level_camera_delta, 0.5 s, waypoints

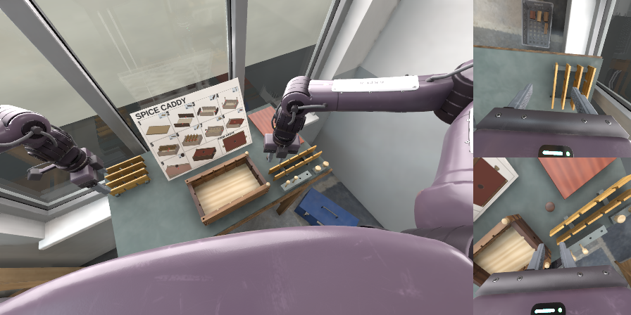R 146 562 340, 0 100 0, 100 0 -6, 30. L -461 562 251, 0 100 -1, -48 0 88, 78. Base. Camera 712, 0 85 52, 100 0 0

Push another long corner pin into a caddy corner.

R584518449500554499500 L500500499 B500500500
